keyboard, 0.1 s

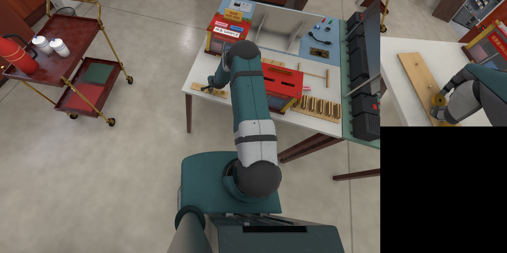R 133 893 673, 2 100 0, -6 0 100, 13, tips 15 27 124, 15 66 126, 6 44 75. Base. Head 0 66. Camera 1716, 0 91 41, 100 0 0

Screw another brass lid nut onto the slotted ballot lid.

> x5 thumb 0 -1 -1 index 0 -4 -1 middle 0 0 -1
